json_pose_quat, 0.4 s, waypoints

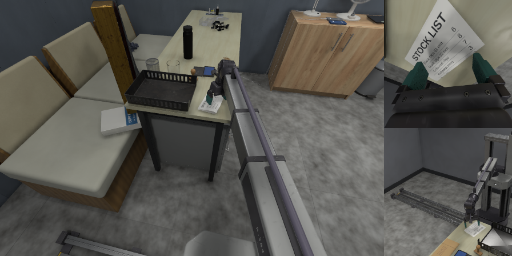R 787 214 789, 2 13 -99, 66 -75 -9, 94. Camera 32 187 1380, 66 14 -74, 21 -98 0
{"arm": {"position": [0.787, 0.214, 0.789], "rotation": [0.059, -0.934, -0.351, -0.032], "gripper": 0.094}}

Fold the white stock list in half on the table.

{"arm": {"position": [0.783, 0.202, 0.788], "rotation": [0.002, -0.769, -0.639, -0.002]}}
